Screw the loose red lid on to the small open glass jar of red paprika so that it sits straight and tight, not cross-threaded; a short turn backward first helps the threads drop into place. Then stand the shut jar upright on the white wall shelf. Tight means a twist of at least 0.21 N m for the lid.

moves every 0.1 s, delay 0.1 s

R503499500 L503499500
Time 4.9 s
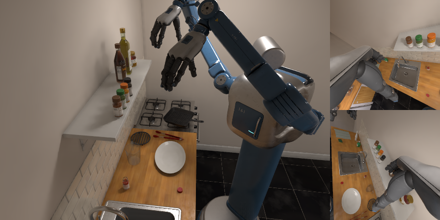C534 R503601569500600500421499438136t521485675i530648677m506649678r482650673l460647646e560614665 L513606460500600499579500561136t521515675i530352677m506351678r482350673l460353646e600601401

hold
Li501500500m501500500r500515502l500503502
Li503500500m502500500r501559491l502531509
Li503500500m503500500r502583458l509576494
Lr503568425l510585454
Lr502529437l506551436
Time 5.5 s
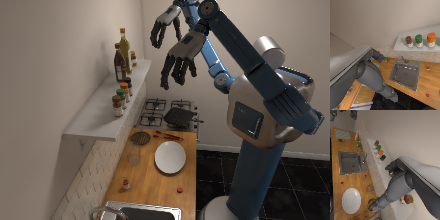C534 R504601569500600500421500438136t521485675i530648677m506649678r482650673l460647646e559614665 L513606460500600499579500561136t521515675i533352677m508351678r484429644l467416648e600601402

Ll501512453
Ll500498483
Lr501500497l501501495
Ll501500497
Ri501500500m501500500r500485502l500497502 Ll501500497
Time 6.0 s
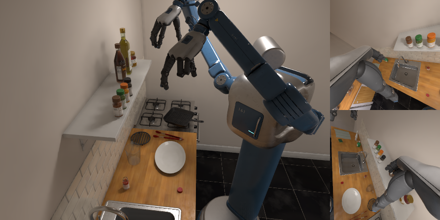C534 R504601569500600500421500438136t521485675i530648677m506649678r482650673l460647646e560614665 L513606460500600499579500561136t521516675i533352677m509351678r486443595l470446588e600601402

Ri503500500m502500500r501441491l502469509
Rm503500500r502417458l508424494 Ll500499498
Ri502501500r503433425l510415454
Rr502471436l507449436
Ri501500500r501495469l501488452
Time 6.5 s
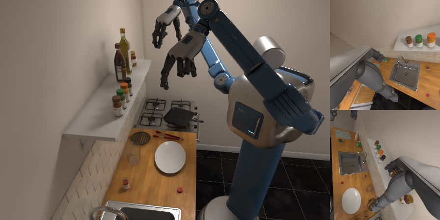C534 R504601569500600500421500439136t521484675i533649677m509649678r485557612l470556620e560614665 L513606460500600499579500561136t521516675i533352677m509351678r486443594l470445585e600601402

Rr501500493l500501483
Ri500499500r501500497l501501493 Li501502501
R503504498t500504501i500496500m500496500l501501496 L503504500500501500500t500496501i501507501m500504500e501500499
R504512495t500507501i500494500m500493500 L504513500500502500500t500493502i500510501m500507500e507498494
R505525491t500509501i501495499m500490500 L505525501500504501500t500491501i500510500m500510500e515496488
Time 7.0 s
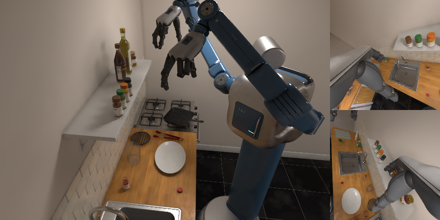C534 R504602569500600500421499438135t521487676i533640680m509647678r486557594l470555586e559614665 L513608460501600499580500561136t521513676i534358678m509354678r486443594l470445585e601601401

R505535488t500510500i500495498m500490500 L506536502500505501500t500490500i500509499m500510500e520496484
R505544484t500510500i500494499m500490500 L507545502501506500500t500490500i500510500m500510500e513507481
R505549482t500510500i500492500m500490500 L508551502501507500500t500490500i500510500m500510500e504521478
R504552479t500510500i500490500m500489500 L507555503501508500500t500490500i500510500m500511500e498531476
R502552477t500511500i500489500m500489500 L506557502501508500500t500489500i500510500m500511500e497533477
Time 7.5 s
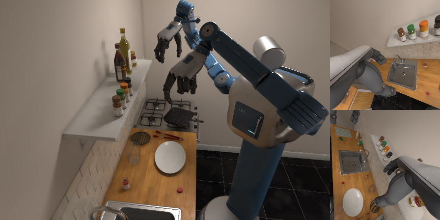C534 R505624562500600499421499439105t522503677i534630678m509630678r486557594l470555585e553627668 L516629461500600499585501552103t522497677i534374678m509370678r486443594l470445585e608603392

R502551476t500502500i500499500m500499500l500500499 L507557502501508500500t500490500i500510500m500511500
R502550476t500510500i500496500m500496499r499501498l500500498 L508556503501508500500t500490500i500510500m500510500
R501549475t500501500i500498500m500498500r499500500l500500499 L509555503500508500500t500490500i500505500m500510500
R500548474t500503500i500495500m500495500r500500501 L509555504500508500500t500492500i500504500m500505500e497532485
R497548472t500509500i500495500m500495500r500500499l501500499 L508556504501508500500t500497500m500504500e498532486
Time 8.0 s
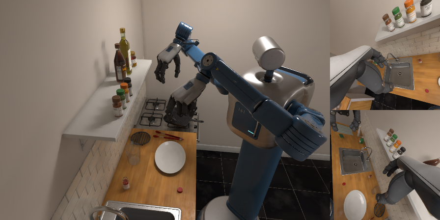C534 R504650549500600500421500439087t522513677i533621678m509621678r486557593l469555584e542640667 L518659463500600499592501539072t522481677i534388678m509387678r486443594l470445585e607620381

R495547470t501519499i500491500m500491499r500500496l501501496 L506556505501508500500t500502500i500501500m500501500
R493543471t500502500i500499500m500499500r500500501l500500501 L505552505501507500500t500496500i500503500m500504500r499500499l501500499
R492537474t499491500i500503500m500503501 L504546505500506500500t500499500i500501500m500501500r499500500l501500500
R492532477 L504540505500505500500t500496500i500502500m500502500
R494527480 L505535505501505500500t499500500i500499500m500499500
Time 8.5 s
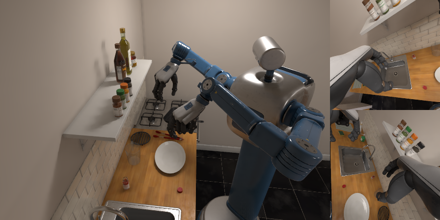C534 R501671537501600500421501438076t521519677i533617678m509617678r486557593l469555584e531646662 L520683465500600499596500528065t522477677i534391678m509391678r486443593l470445585e606635375

R494523484l501500500e482511489 L505529505501504500500e499519495
R495521486e495492495 L504526504500504500500t500501500e499516496
R495521487e503476497 L504525504500504501500e497516499
R493528486e499480495 L505533506500505501500e498523497
R488536484e496480492 L504542508501506501500e496528499
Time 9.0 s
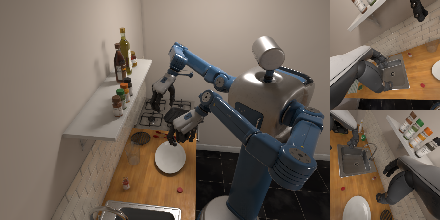C534 R496686528500600501421501438083t521514676i533619678m509619678r486557594l470555585e525645658 L521701468500600499598500519066t521477677i534390678m509390678r486443594l470445585e605644373

R483545484498501501500e493486490 L502551510501507500500
R480549487e488502491 L501554511501507500500
R479551491496503501500e487516494 L501556512500508500500
R479551495494504502500e489528498 L502556513500508501500
R480550498492507502500e491537501 L503555514500508501500
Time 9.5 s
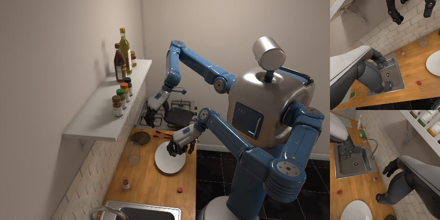C534 R486710521501600499420500440084t521514676i533619678m509619678r486557594l470555585e521640653 L521728473501600499600499506066t521477677i534390678m509390678r486443594l470445585e602660373

R481550500489510502500e496536504 L504554514501508501500
R481547500487513502500e498526503 L504554513501508501500
R483542500487515503500e497520501 L504555512501507501500
R485538500487515503500e496520499 L503555511501507501500
R486535500486515502500e497525499 L502556511500507501500
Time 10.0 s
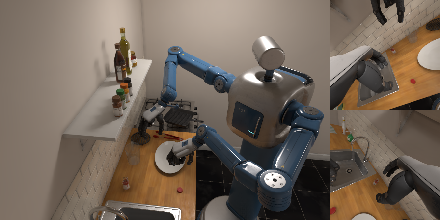C534 R476734519497598479410489458084t521514676i533619678m509619678r486557594l470555585e519652654 L522756480501600499600499492066t521477677i534390678m509390678r486443594l470445585e600678375

R486533500486515502500 L501556512500508501500
R487532501486515502500 L501556513501508501500e499536510
R487532501486515502500 L502555512501508501500e501535510
R488532501486515502500 L502555511501507501500e501534511
R489532500487515501500 L503555510501507501500e501533512
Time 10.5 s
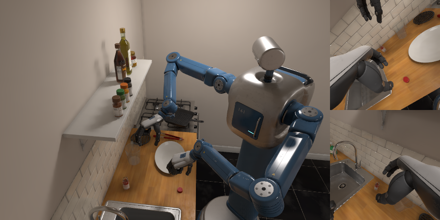C534 R469751518488590457403480485084t521514676i533619678m509619678r486557594l470555585e518664654 L522785487501600499597499478066t521477677i534390678m509390678r486443594l470445585e599695380

R489532500487515501500 L502556509501507501500e501532513
R489532499487515502500 L501553506500507502500e502530512
R489532500487515502500 L501550503500507502500e503527511
R490532499486515501500 L501541501501506501500e503520508
R490532499486515501500 L501529500501504501500
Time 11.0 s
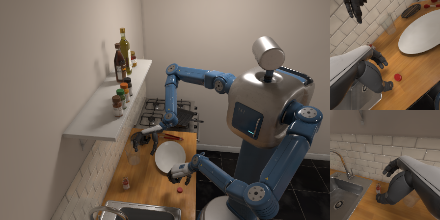C534 R462767516474577442403479515084t521514676i533619678m509619678r486557594l470555585e518687652 L523813491501600499594499465066t521477677i534390678m509390678r486443594l470445585e599710386

R491533499487515501500 L501517499
R491533499487515501500
R491533498487516501500
R492534498486516502500
R491536498486516502500
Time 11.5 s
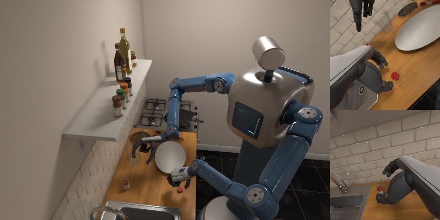C534 R456783515458562434411486543084t521514676i533619678m509619678r486557594l470555585e526715647 L523819491500600500593500463066t521477677i534390678m509390678r486443594l470445585e601715388

R491538498487515501500e525557475
R491540498487514501500e524553472
R492540497488513501500e532554470
R494538498490511501500e539554470
R496530499494509501500e539546473
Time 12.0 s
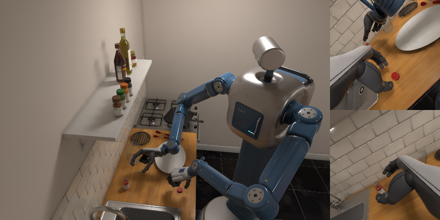C534 R450803513442546433424497564084t521514676i533619678m509619678r486557594l470555585e540742636 L522819490500600500593500463066t521477677i534390678m509390678r486443594l470445585e601715388

R498521501497506500500e529532480
hold
R500502502
hold
hold
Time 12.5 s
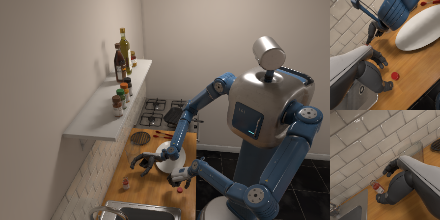C534 R448810513437543435428500569084t521514676i533619678m509619678r486557594l470555585e552755629 L522819491500600500593500463066t521477677i534390678m509390678r486443594l470445585e601715388

hold
hold
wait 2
R502497500 L503498499
hold
R502497500
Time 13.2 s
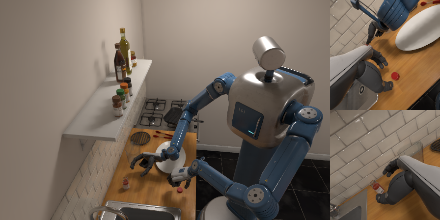C534 R448810513437543435428500569084t521514676i533619678m509619678r486557594l470555585e552755629 L523819490500600500593500463066t521477677i534390678m509390678r486443594l470445585e601715387

hold
hold
R497503498t500501500i500499500m500499500e507509491 L502507502t500499500i500501500m500501500
R491508496t501503500e514517484 L503513504500501500500t500495500i500504500m500504500
R485515493499500501500t501507500i500497500m500497499r500501497l500500498e519524474 L503512503t500494500i500505500m500505500
R479518491t500502500i500499500m500499500r500501500l501500500e520527467 Lt500495500i500505500m500505500
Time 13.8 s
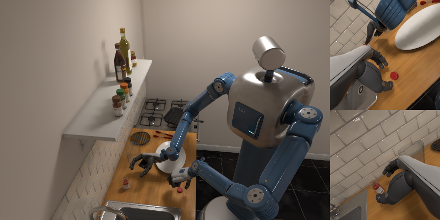C534 R447811513437543435428500569082t521515676i533618678m509618678r486557594l470555585e555758626 L523822491500600500593500462063t521476677i534392678m509392678r486443594l470445585e601716389

R478520488t500499500r500500501l500500501e520529460 Lt500493499r500499499l500500499
R478518487500501500500t500501500i500498500m500499500l500500501e518528456 L502501500t500499500i500501500m500501500r500499500l500500499
R481515485t500501500i500499500m500499500e514524456 L503510502l501500500
R483512484t500507500i500497500m500497500r500500498l500500498e509519458 L504520504r500500501l501500500
R487508486t500501500i500499500m500499500r499500500l501500500e504514465 L504522504
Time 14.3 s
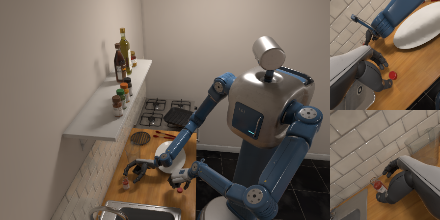C534 R435821507437542434428500569076t522518677i533616678m509616678r486557594l470555585e564771609 L523824492500600500593500462052t521470677i533396678m509396678r486443594l470445584e601718389

R491506489t500503500i500496500m500496500r500500501e502510472 L502518503
R493504491t500504500i500495500m500495500r500500501l500500501e501508476 L501515501
R494503492t500504500i500495500m500495500e501507478 L502513501
R497501494t500504500i500495500m500495500e500504484 L502508500
Rt500503500i500498500m500498500r500500499l501500499
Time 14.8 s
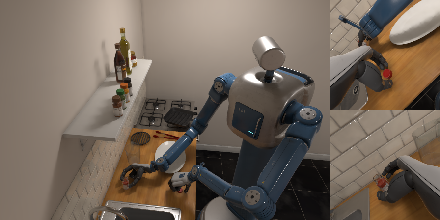C534 R429825501437542434428500569064t522524677i533610678m508610678r486557594l469555585e566776596 L524834493500600500592500462053t521471677i533396678m509396678r486443594l470445584e602725393

Rt500512498i500494499m500494498r500500496l501501497
Rt500501500i500497500m500497500r499500500l501500500 Lt500497500i500502500m500502500
Rt500501500i500495500m501495500r500500501l500500501 Lt500494500i500505500m500505500
Rt499501501i500494500m501494501r500500502 Lt500491500i500509500m500508500
Rt500507500i500491500m500491500 Lt501487500i500510500m500510500
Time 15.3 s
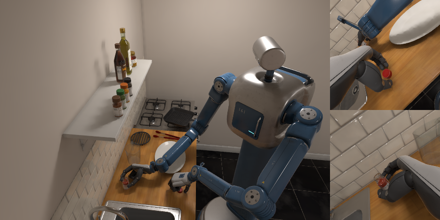C534 R429826500437542435428500570053t522530676i533604678m509604678r486557593l470556584e567776595 L524834493500600500592500462051t521471677i534398678m509399678r486443594l470445584e602724393

Rt500510500i500490500m500490500 Lt501486499i500511500m500511500
Rt500510500i500490500m500490500 Lt501486499i500505500m500505500
Rt500500499i500499500m500499500 Lt501497499i500506500m501500500
Rt501512497i499496498m499495497r500500498l501500498 Lt501486497i499505499m500505498r500500498l500500499
Rt502525493i498491497m499490495r500500496l501500496 Lt502475493i498510497m500511496r500500496l500500496
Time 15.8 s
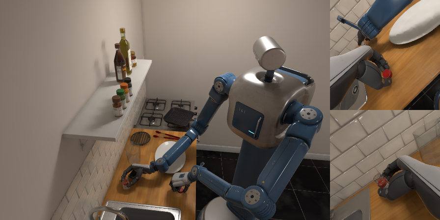C534 R429826500437542435428500570039t521534677i534594679m509595679r486557594l470556584e566776595 L524834493501600500592499462033t521463678i534410679m509409678r486443594l470445584e602724393

Rt502531491i498487496m499486494r500500496 Lt504465489i498514495m499515494r500500496l501500496
Rr500500496l501501496 Lr500500496l501499496
Rt502530491i499485496m500485495r500500496l501501496 Li498516495m499515494r500500496l501499496
Rr500501496 Lt503467490r500499496
Rr500501496l500501497 Lr500499496l500499497
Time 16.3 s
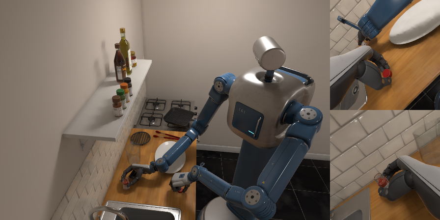C534 R429826500437542435428500570036t522537676i533594678m509595678r486557588l470557579e566776595 L524834493500600500592500462029t521461677i534411678m509410678r486443588l470444579e602725393

Rr500501496l500501497 Lr500499496l500499497
R501497500 L502500499
R502491502500499500500r499501497l500501497e504502499 L502494499r500499496l500499497
R504483504500497500500e509501504 L502485500
R507471507500494500500r499502498l500501498 L501471500
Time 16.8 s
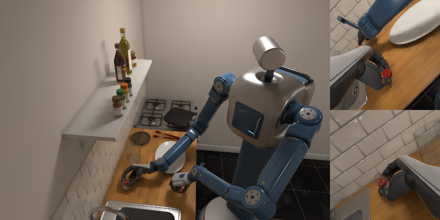C534 R429825501437542435428500569036t521537676i534593678m510595678r486558582l470558574e567777595 L524834493500600500593500462029t521461677i534411678m509410678r486442582l469442574e602724393

R511461508500493501500 L502461500r499498499l500499499e493476490
R521459501500492501500 L501453495e492468486
R532463491500491501500r500502499 L501449490e494462482
R538473481500488500500 L500448482e498458478
R539483476500485500500 L501450476e501456477
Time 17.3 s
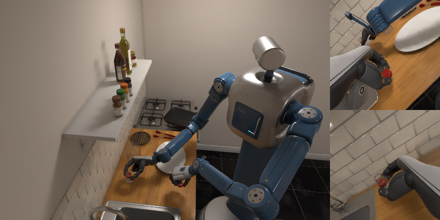C534 R437808501445542428420500561036t521537676i534593678m510595678r486560580l469559572e569772609 L523815491499600500593501462029t521461677i534411678m509410678r486440580l469441572e601713386

R541490472499484500500 L501453470e505455476
R543493470499485501500 L500454468e508455477
R545493468499487501500 L500455467e510454478
R545493468499488500500 L500456466e513453478
R545494469500488500500t504530491m499484494 L501459464e515454480
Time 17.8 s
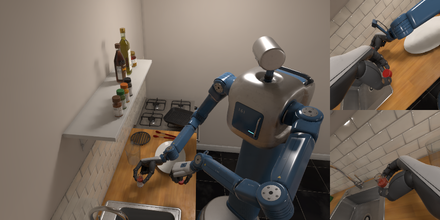C534 R458803487463542417408499540036t521537676i534593678m510595678r486561580l469559572e569768618 L523791477499600500593501462029t521461677i534411678m509410678r486440580l469441572e606692374

R544494469500487500500 L500461460e519454480
R544494468500487500500 L500467457e522458481
R544494468499488500500 L499473453e524463483
R544494468499488500500 L500485453e522470486
R544493468500486500500 L500494457
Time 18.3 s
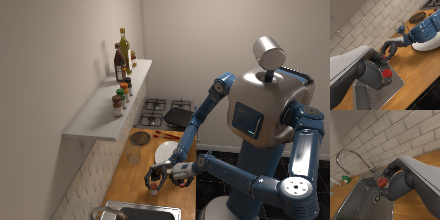C534 R479800472479542412403499523036t521537676i534593678m510595678r486561580l469559572e568767619 L523775459499600500593501462029t521461677i534411678m509410678r486440580l469441572e617672364

R543494470500485500500 L501500467
R541493471500484500500e475491497 L500498477500500500500
R542495471500487499500e481495492 L501500488
R543493471500491500500e490502486
R543494473500493500500e496506484
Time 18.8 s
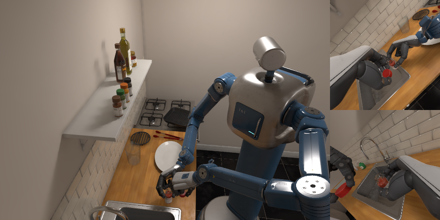C534 R502798455500542409400499500036t521537676i534593678m510595678r486561580l469559572e562766617 L522772441500600500593500462029t521461677i534411678m509410678r486440580l469441572e624665360

R538493477500493500500e493505486 L502498501
R528494482500493500500
R519496488500494500500t505530491
R510498494
hold
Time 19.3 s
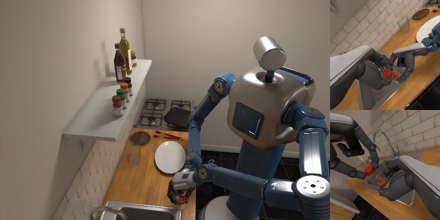C534 R521795443511543410401499488036t522537676i534593678m510595678r486561580l469559572e561769612 L522773441500600500593500462029t521461677i534411678m509410678r486440580l469441572e624665360

hold
hold
hold
hold
Lt502468490i497517494r500499499
hold
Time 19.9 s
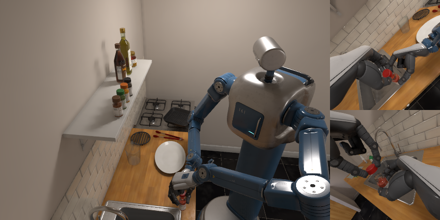C534 R522795442512543410401500486036t523537676i534593678m510595678r486561580l469559572e560769612 L522773441500600500593500462029t521461677i534411678m509410678r486440580l469441572e624665360

R501500501 L501500501
hold
hold
hold
L503503504495500502500
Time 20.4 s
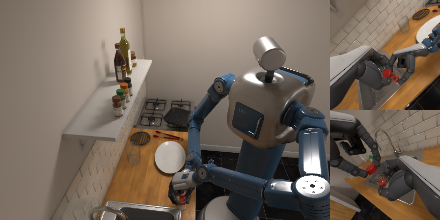C534 R522796443512543410401500486036t523537676i534593678m510595678r486561580l469559572e561769612 L522773441500600500593500462029t521461677i534411678m509410678r486439579l469441572e624665360

L505508507490500504500
L506511509488500505500
L505510508488500506500
L504510506491501505500
L504508504494501504500
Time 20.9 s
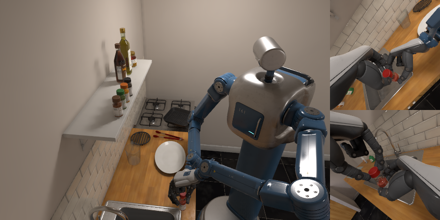C534 R522796442512543410401500486036t523537676i534593678m510595678r486561580l469559572e561769612 L523776443495599488593500462029t521461677i534411678m509410678r486439579l469441572e622672361

L503506501
L502504500499500501500
L500502499
L500500498
L499499498
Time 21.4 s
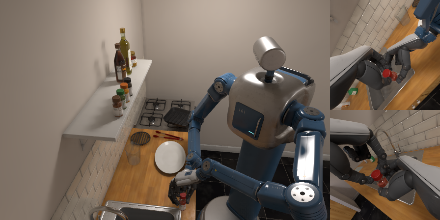C534 R522796442512543410401500486036t523537676i534593678m510595678r486561580l469559572e561769612 L523780443490598481592502461029t521461677i534411678m509410678r486439579l469441572e621677362

L499499498
L499500498504500497500e497491501
Rt502529491 L499501497508500494500
L499501497510499492500
L499502498510499492500
